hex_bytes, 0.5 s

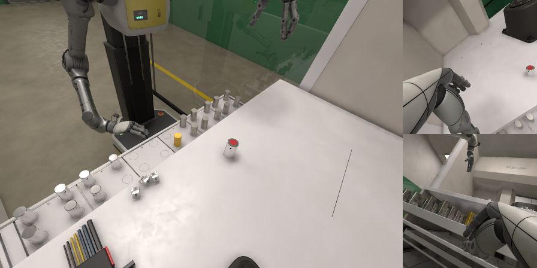R -202 718 645, 84 55 -5, 51 -81 -29, 8, tips 17 39 134, 24 62 136, 7 63 135, -11 63 132. L 235 168 650, 0 100 0, -73 0 68, 104, tips 9 10 133, 25 -112 135, 6 -113 135, -11 -113 131. Camera 1378, 9 72 69, 99 -12 0

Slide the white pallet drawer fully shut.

70591A92E800800800ECA80080080080080080080080080080080080080580E7F9800800800000800800800800800800800800800800800800
